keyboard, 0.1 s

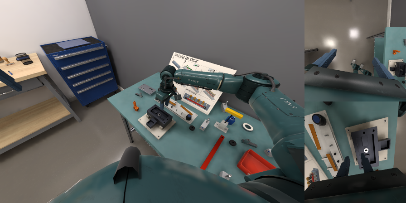R 71 442 406, 0 100 0, -71 0 -71, 34. L -460 184 217, -13 97 22, 87 0 50, 110. Base. Head -10 45. Camera 1393, 0 71 71, 100 0 0

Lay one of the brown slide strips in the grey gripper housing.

R> d11 f1 w11 x10
